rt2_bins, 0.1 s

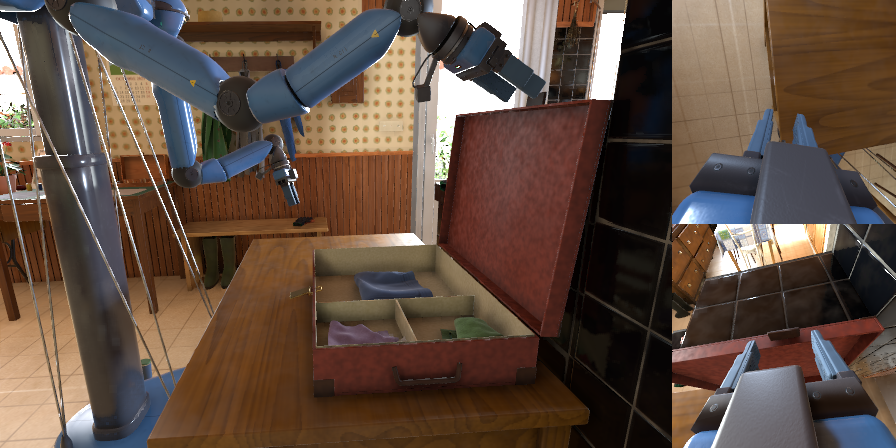R 846 -388 447, 85 1 -53, 1 -100 0, 75. L 421 345 135, 30 -19 -94, -26 -96 11, 31. Base. Camera 505 -1019 388, 5 97 -24, 100 -6 -2

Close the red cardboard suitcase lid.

0 133 128 124 128 128 128 52 128 128 128 128 128 128 170 128 128 128
